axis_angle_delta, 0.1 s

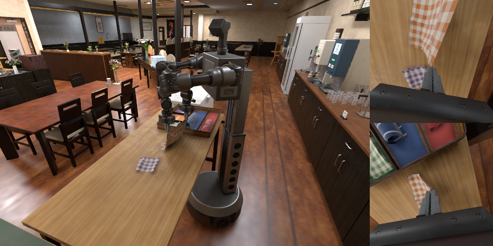R 280 -54 202, 0 0 -100, -74 68 0, 2. L 448 122 205, 0 0 -100, -74 68 0, 2. Base. Camera 533 1261 841, -16 -88 -45, -98 18 0

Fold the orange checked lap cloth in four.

right position: -2.1 1.9 -2.3; gripper: 0.3
left position: -2.1 2.0 -2.2; rotation: -0.19 0.88 -0.44 0.1; gripper: 0.2
base: 0.0 0.0 0.0
